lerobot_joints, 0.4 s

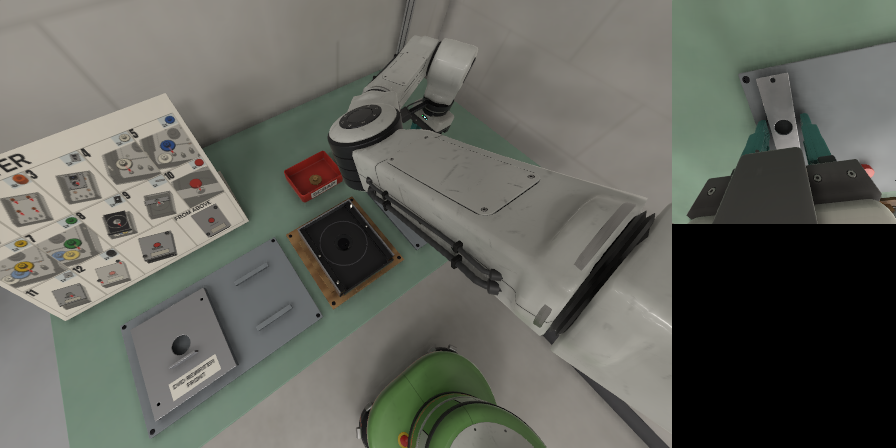R joints -4 64 85 69 -64 -85 26, 777 -325 16, 0 0 -100, -100 1 0, 46. Torso joints 511. Base. Head -34 64. Camera 493 160 542, 36 -25 -90, -57 -82 0
{"j1.pos": -3.7, "j2.pos": 64.2, "j3.pos": 85.2, "j4.pos": 68.8, "j5.pos": -64.3, "j6.pos": -85.0, "j7.pos": 25.6, "grip.pos": 49, "t1.pos": 510.8, "forward.pos": 0.0, "left.pos": 0.0, "turn_left.pos": 0.0, "pan.pos": -34.5, "tilt.pos": 64.1}

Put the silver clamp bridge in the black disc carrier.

{"j1.pos": -3.7, "j2.pos": 64.1, "j3.pos": 85.2, "j4.pos": 68.7, "j5.pos": -64.2, "j6.pos": -84.9, "j7.pos": 25.6, "grip.pos": 40, "t1.pos": 510.9, "forward.pos": 0.0, "left.pos": 0.0, "turn_left.pos": 0.0, "pan.pos": -34.5, "tilt.pos": 64.1}
